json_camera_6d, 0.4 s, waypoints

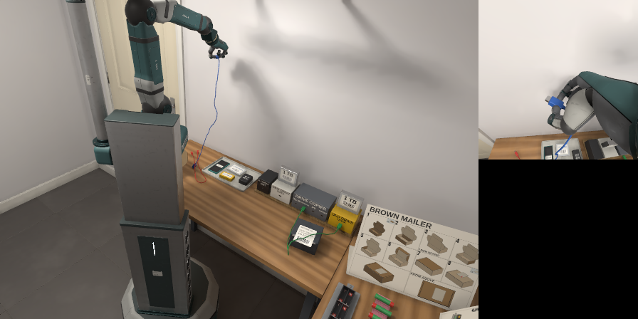R -115 -507 1482, -28 50 82, 88 -21 42, 5, tips 18 33 106, 19 61 107, 6 45 63. Base. Camera 1005, 6 -84 -54
{"arm": {"position": [-0.115, -0.507, 1.482], "rotation": [-0.386, -0.838, 0.386, 0.881, -0.210, 0.425], "gripper": 0.005, "thumb": [0.018, 0.033, 0.106], "index": [0.019, 0.061, 0.107], "middle": [0.006, 0.045, 0.063]}, "base": [0.000, 0.000, 0.000]}

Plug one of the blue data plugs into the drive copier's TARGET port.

{"arm": {"position": [-0.183, -0.574, 1.481], "rotation": [-0.505, -0.804, 0.314, 0.793, -0.288, 0.537], "gripper": 0.001, "thumb": [0.019, 0.042, 0.102], "index": [0.020, 0.051, 0.102], "middle": [0.006, 0.046, 0.063]}, "base": [0.000, 0.000, 0.000]}
